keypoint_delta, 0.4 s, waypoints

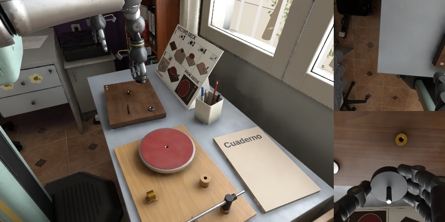R -124 463 829, 0 100 0, -44 0 90, 49, tips 0 -35 144, 23 20 146, 0 32 146, -23 25 146. L -350 399 1075, 0 100 0, 44 0 -90, 126, tips 0 76 145, 23 -74 147, 0 -74 147, -23 -74 147. Base. Camera 592, 0 63 78, 100 0 0

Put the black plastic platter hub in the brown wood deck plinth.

R466505513492500514505500487t500529491i500485495m500483496r500483495 L500500500 B500500500
